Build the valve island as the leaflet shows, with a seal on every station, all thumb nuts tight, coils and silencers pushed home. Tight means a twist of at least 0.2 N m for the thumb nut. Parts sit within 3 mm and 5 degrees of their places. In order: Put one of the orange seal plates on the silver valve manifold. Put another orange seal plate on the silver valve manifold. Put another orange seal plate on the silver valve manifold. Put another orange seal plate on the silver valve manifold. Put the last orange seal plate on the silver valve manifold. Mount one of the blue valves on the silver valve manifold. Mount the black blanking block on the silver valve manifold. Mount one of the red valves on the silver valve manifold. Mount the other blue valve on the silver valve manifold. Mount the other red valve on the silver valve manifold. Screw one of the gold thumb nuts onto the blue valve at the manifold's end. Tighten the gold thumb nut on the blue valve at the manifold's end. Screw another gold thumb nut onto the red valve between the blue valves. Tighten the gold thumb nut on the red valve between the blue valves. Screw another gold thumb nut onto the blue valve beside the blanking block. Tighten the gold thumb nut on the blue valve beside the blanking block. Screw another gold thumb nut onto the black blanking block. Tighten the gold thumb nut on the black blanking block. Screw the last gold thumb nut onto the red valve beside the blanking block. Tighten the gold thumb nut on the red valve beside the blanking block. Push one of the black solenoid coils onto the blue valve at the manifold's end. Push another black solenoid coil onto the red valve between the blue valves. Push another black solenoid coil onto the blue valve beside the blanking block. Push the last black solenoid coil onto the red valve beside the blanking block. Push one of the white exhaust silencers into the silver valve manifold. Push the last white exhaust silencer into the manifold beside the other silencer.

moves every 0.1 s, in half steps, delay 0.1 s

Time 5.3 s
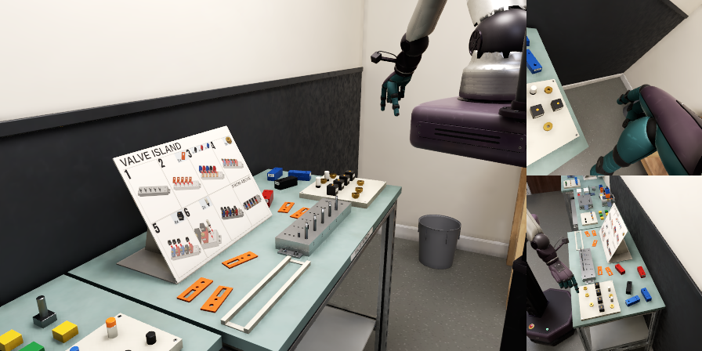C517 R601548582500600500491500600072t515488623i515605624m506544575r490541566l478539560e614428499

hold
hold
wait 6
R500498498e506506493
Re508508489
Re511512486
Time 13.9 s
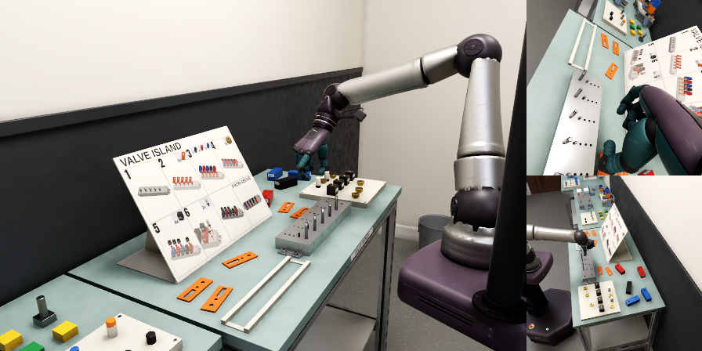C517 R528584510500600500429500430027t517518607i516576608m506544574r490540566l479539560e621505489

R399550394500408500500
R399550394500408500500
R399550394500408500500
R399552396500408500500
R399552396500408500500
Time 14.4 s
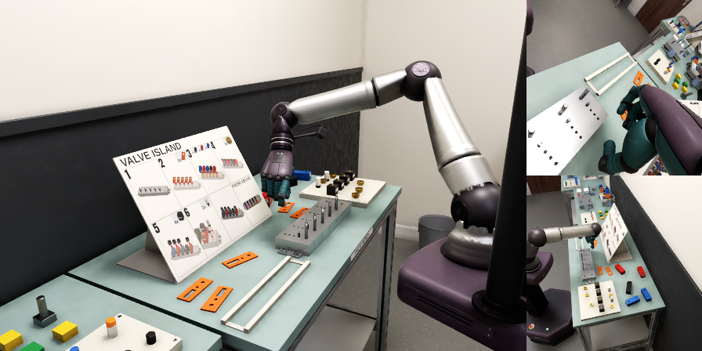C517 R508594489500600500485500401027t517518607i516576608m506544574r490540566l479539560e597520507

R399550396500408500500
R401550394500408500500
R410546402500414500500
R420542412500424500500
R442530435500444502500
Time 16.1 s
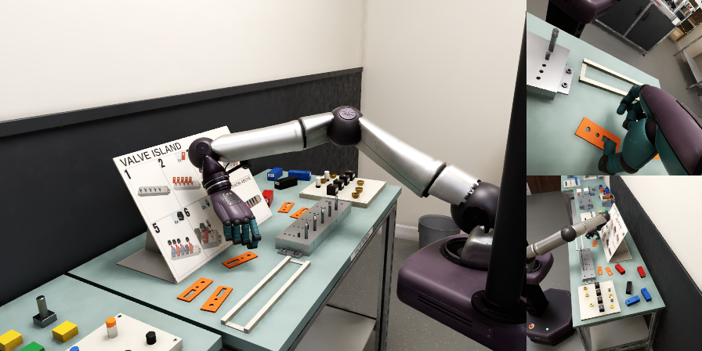C517 R485608464500600500564500423027t517518607i516576608m506544574r490540566l479539560e550544497

R515498507
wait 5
R504498501
hold
hold
R504498501
hold
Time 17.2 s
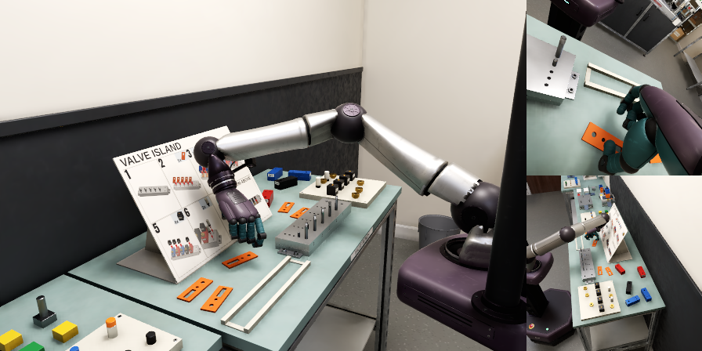C517 R486607465500600500564500423027t517518607i516576608m506544574r490540566l479539560e552543498

hold
R502502500498500500500
R500506500
R500518498
R502528498
R502536498
R504536501
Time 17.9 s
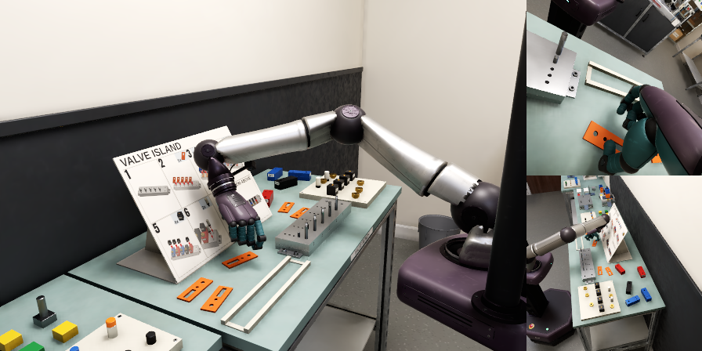C517 R486610465500600499564499423027t517518607i516576608m506544574r490540566l479539560e551544498

R502530500
R504520499
R502510498
hold
hold
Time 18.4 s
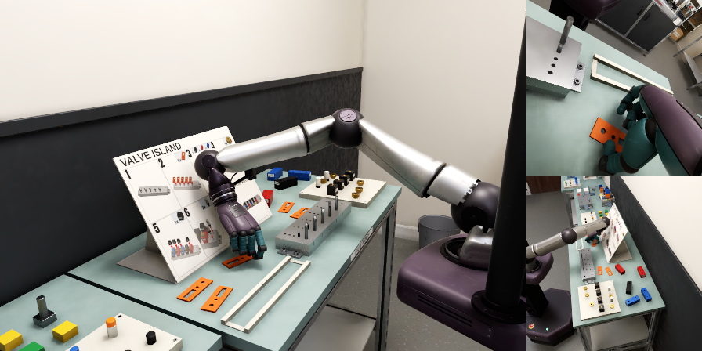C517 R486616465500600499564499423027t517518607i516576608m506544574r490540566l479539560e550546499

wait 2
R504502501
R504504501
R504506501
R502506498
R502508498
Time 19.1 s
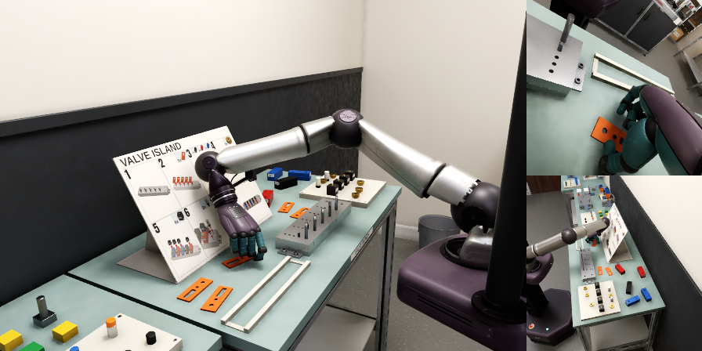C517 R486616465500600499564499423027t517518607i516576608m506544574r490540566l479539560e550547499

R502508498
R502508500
R502508500
R502498500
hold
Rt499500500
hold
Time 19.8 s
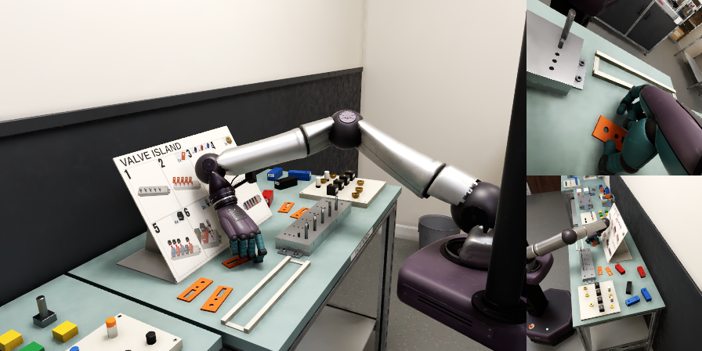C517 R486618465500600500564500423027t516518606i516576608m506544574r490540566l479539560e550547499

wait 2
R504500499
Rt501505500i500495500
hold
Ri500495500
Ri501495500
Ri501495500
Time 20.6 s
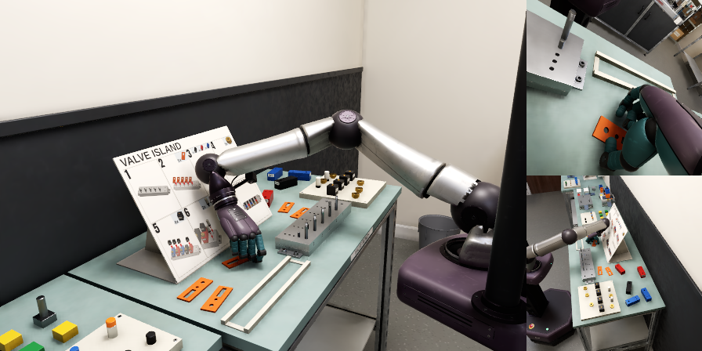C517 R486618465500600499564499423020t516522606i517571608m506544574r490540566l479539560e550547499

Ri501495500
Rt501504500i501495500
Ri500495500
Rt501505500i500495500
Rt500504500i500495500
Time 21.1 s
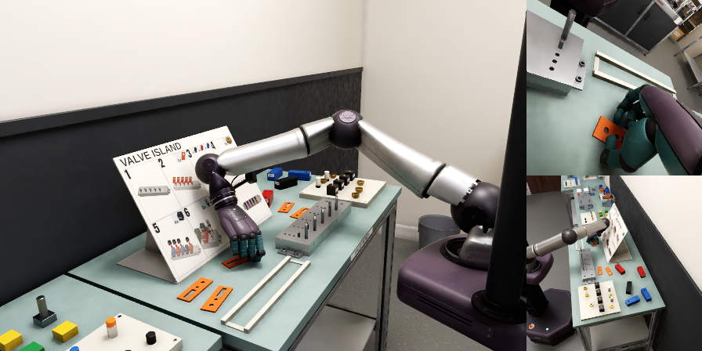C517 R486618465500600499564499423012t517526606i518562608m506543574r490540566l479539560e550547499

Rt500504500i500495500
Rt500504500i500495500
Rt501504500i501495500
Rt500504500i500499500
Rt500504500
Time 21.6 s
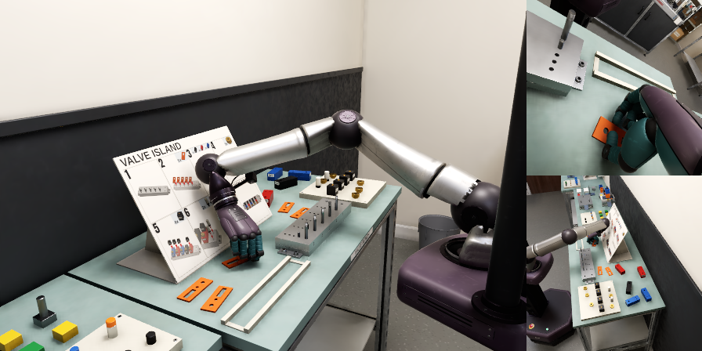C517 R487618465500600499564499423004t517531606i519557608m506543574r490540566l479539560e550547499

Rt500504500
Rt500504500
Rt500504500
Rt500504500
hold
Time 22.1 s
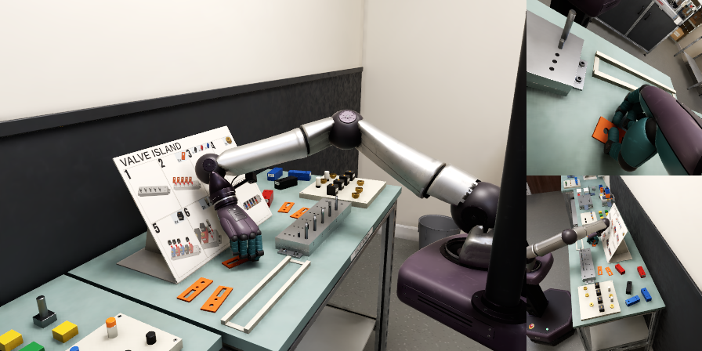C517 R486618465500600499564499423000t517536606i518557608m506543574r490540566l479539560e550547499

Rt500503500
Rt500503500
Rt500503500
Rt500504500
Rt500500499i500498499
Rt501501498i501496498m500500498r500500498l500500498
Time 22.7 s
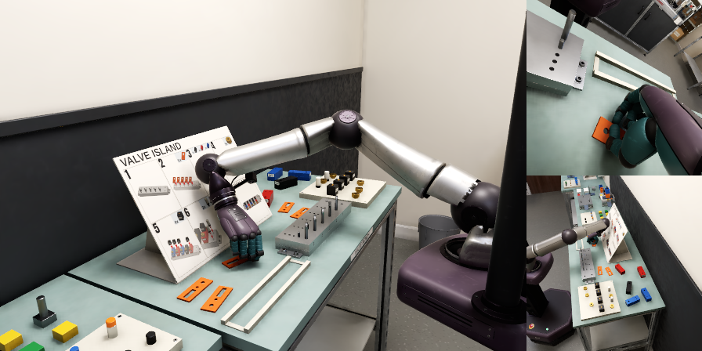C517 R486618465500600499564499423000t517542606i518557608m506543574r490540566l479539560e550547499

Rt501502498i501495498m500500497r500500497
R502498500m500500497l500500497
Ri500497499m500500497r500500497
Rt500503499i500496499m500500497r500500497l501500498
Rt500504498i501496498m500500497l501501498
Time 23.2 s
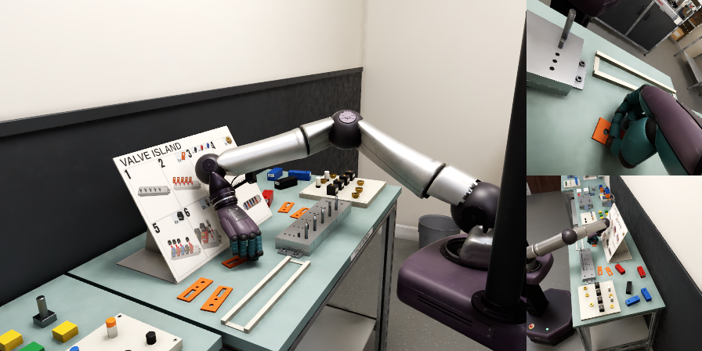C517 R486618465500600499564499423000t518542605i519554607m506544570r490540562l479539556e550547499

Rt500505497i501495497m500500497r500500497l501501498
Rt501506497i501495497m500500497l500500498
Rt500501500i500499500m500500497r500500497l500500498
Rm500501498r499501498
Rm500501500r499502499l500501499
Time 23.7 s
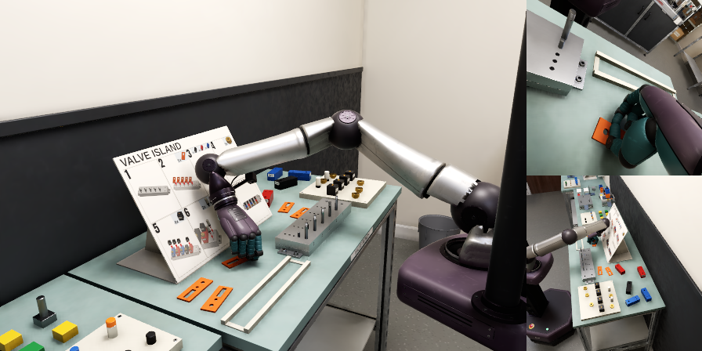C517 R486618465500600499564499423000t518542606i519553607m506544566r491540559l479540553e550547499

Rm500500501r499501501l500501501
R502494498m500500502l500500501
R502488498r500500502
R500472500t500499500i500501500m500500502l501499501
R493450503500496500500t499491503i499509501m500500502r500500502l500500502
R491442504500494500500t498481501i497519500m500501504r500500503l500500503
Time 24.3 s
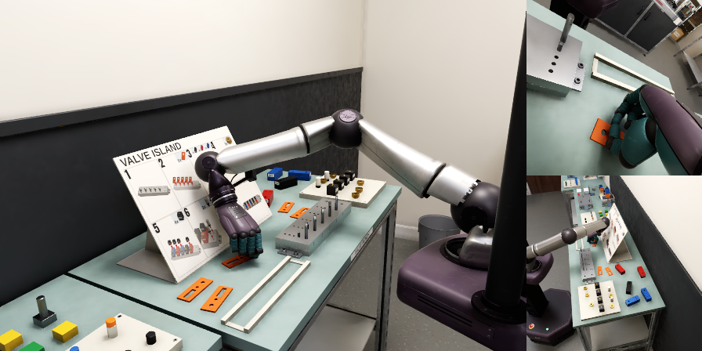C517 R486615465500600499564499423000t518541606i519555608m506544567r490541560l479540555e550547499

R491448504t498479501i497520499m500501504r500501504l500500503
R495466503500496500500t499486498i498514499m500499505
Rt500492499r500500502l500500502
R500492500
Rr500499501
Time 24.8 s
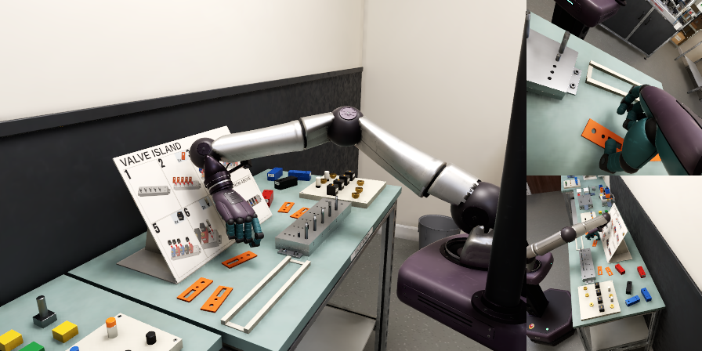C517 R484608466501600499566499425026t516519606i516576607m507543574r490542565l478540558e549545496

Rl501499501
Rr500499501
hold
R504500501
R504506501502498500500
R504516501
R502528498
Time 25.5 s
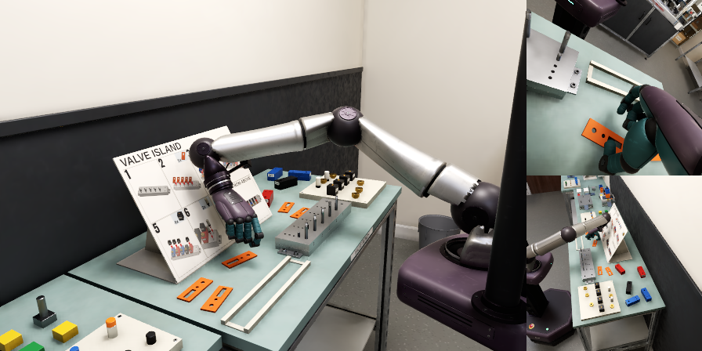C517 R484608466501600500566500425027t516518607i516576607m507543574r490541566l479539560e549545496

R502536498
R502538498
R504530501
R502520500
R502510500
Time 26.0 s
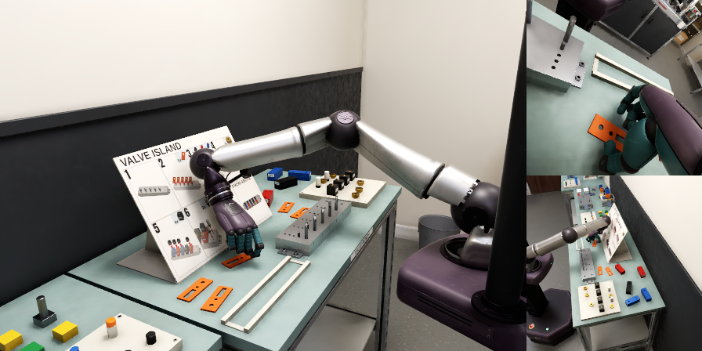C517 R484615466501600500567500425027t516518607i516576607m507543574r490541566l479539560e548547497

hold
hold
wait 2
R504502501
R504504501
R504506501
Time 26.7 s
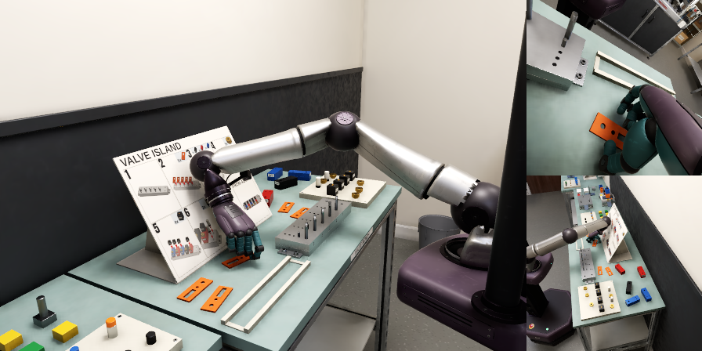C517 R484616466500600500567500425027t516518607i516576607m507543574r490541566l479539560e548548497

R502506498
R502508498
R502508498
R502508500
R502508500
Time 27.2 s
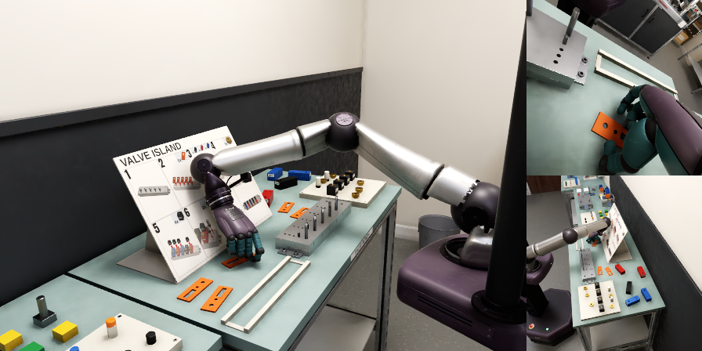C517 R484618466501600500567500425027t516518607i516576607m507543574r490541566l479539560e548548497

R502508500
R502508498
R502498500
hold
hold
Ri500499501
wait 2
R502500498
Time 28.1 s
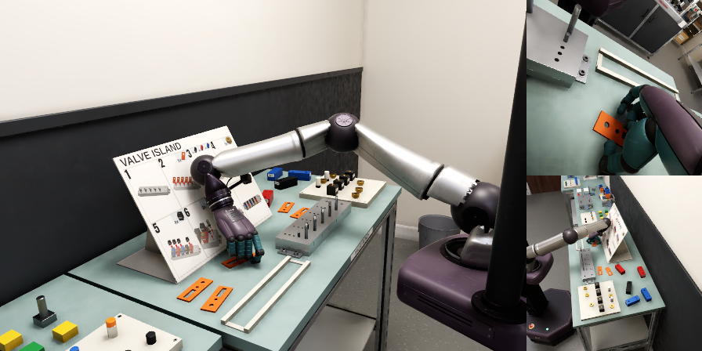C517 R484618466501600500567500425027t516518606i516576608m507543574r490541566l479539560e548549497

R502502498t501505500i501495500
hold
Ri501495500
R502500500t500502500i500495500
Ri500495500
Rt500501500i500495500
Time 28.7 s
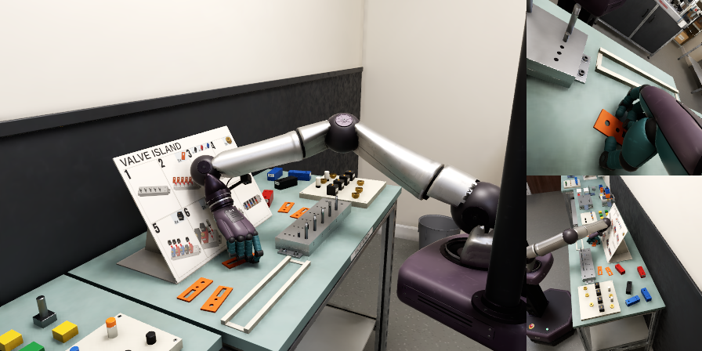C517 R484619466501600500567500425018t517523606i517569607m507543574r490541566l479539560e548549497

Rt500503500i500496501
Rt500501500i500500501
Rt500502499i500498499l500500499
Rt500503498i500497498m500500498r500500497l500500498
Rt500504498i501495498m500500497l500500497
Rt500504499m500500497r500500497
Rt500505499m500500497r500500497l501501498
